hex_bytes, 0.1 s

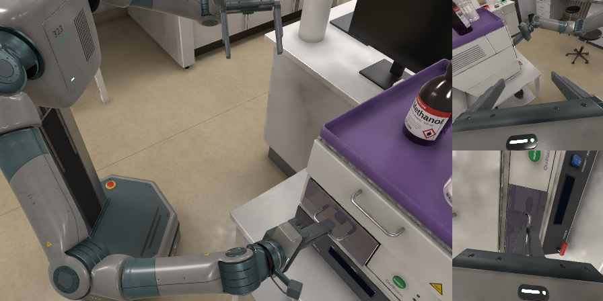R 235 749 425, 79 31 53, -25 95 -18, 8. L 81 579 860, 10 60 -79, -99 4 -10, 128. Camera 1748, 1 75 66, 100 -1 0

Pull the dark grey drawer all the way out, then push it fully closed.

8008008007FC7F8805AEF800800800800800800000
